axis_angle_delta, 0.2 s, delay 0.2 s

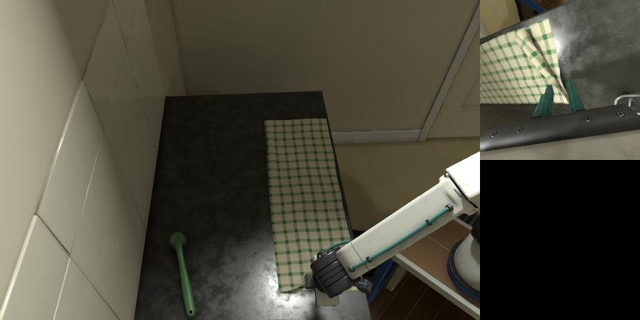R 617 -318 78, -19 -19 -96, 68 68 -26, 26. Camera 1033 -153 1096, -44 -46 -77, -69 72 -3

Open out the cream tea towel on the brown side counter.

position: 0.0 0.5 0.8; rotation: 0.74 -0.68 0.00 3.1
